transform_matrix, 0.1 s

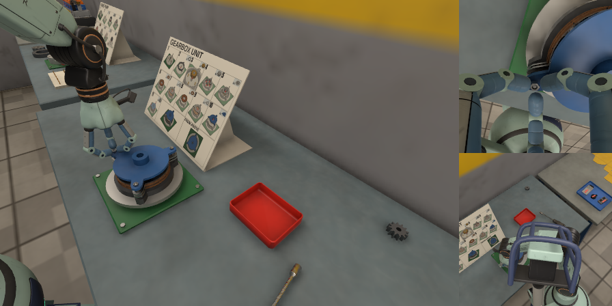R 237 255 88, 0 0 -100, 18 -98 0, 14, tips 0 -15 133, 13 7 133, -13 8 133. Base. Camera 350 -281 465, 28 73 -62, 94 -33 3
matrix: 0.984 0.179 0.000 0.237 0.179 -0.984 -0.002 0.255 0.000 0.002 -1.000 0.088; gripper: 0.014; thumb: 0.000 -0.015 0.133; index: 0.013 0.007 0.133; middle: -0.013 0.008 0.133
base: 0.000 0.000 0.000

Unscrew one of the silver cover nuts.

matrix: 0.983 0.182 -0.001 0.237 0.182 -0.983 -0.002 0.255 -0.001 0.001 -1.000 0.088; gripper: 0.009; thumb: 0.000 -0.010 0.133; index: 0.008 0.005 0.133; middle: -0.009 0.005 0.133
